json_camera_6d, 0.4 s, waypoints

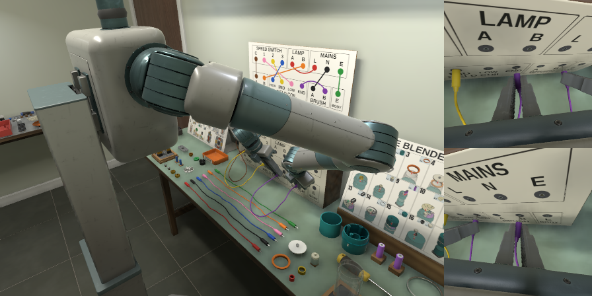R 314 148 1167, 26 43 87, 55 67 -50, 12. L 246 109 1255, 62 66 43, 53 4 -85, 12. Camera 1592, -7 -89 -45
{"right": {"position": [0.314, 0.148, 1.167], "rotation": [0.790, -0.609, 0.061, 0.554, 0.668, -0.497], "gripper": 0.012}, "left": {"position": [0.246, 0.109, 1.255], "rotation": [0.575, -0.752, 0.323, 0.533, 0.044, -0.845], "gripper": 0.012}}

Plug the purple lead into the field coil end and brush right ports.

{"right": {"position": [0.323, 0.144, 1.172], "rotation": [0.790, -0.610, 0.061, 0.554, 0.668, -0.497], "gripper": 0.000}, "left": {"position": [0.254, 0.105, 1.259], "rotation": [0.575, -0.752, 0.324, 0.533, 0.044, -0.845], "gripper": 0.000}}
